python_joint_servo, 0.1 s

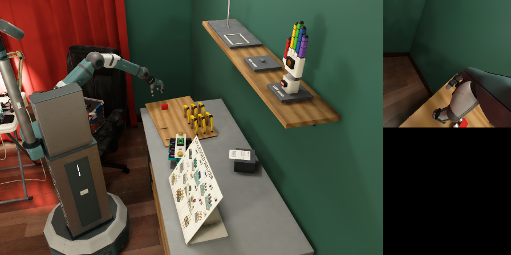R joints 83 51 75 16 8, 163 -707 90, 8 -1 -100, 1 -100 1, 38, tips 15 11 125, 15 83 125, 7 44 75. Torso joints 602. Base. Camera -1655 282 1258, 67 -47 -58, -57 -82 0
arm.servo_j([1.454, 0.882, 1.313, 0.282, 0.136])
arm.gripper.move(0.038)
arm.move_thumb(0.015, 0.011, 0.125)
arm.move_index(0.015, 0.083, 0.125)
arm.move_middle(0.007, 0.044, 0.075)
torso.move(0.602)
base.move(0.000, 0.000, 0.000)

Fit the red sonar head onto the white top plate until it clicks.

arm.servo_j([1.501, 0.879, 1.312, 0.315, 0.255])
arm.move_middle(0.007, 0.044, 0.074)
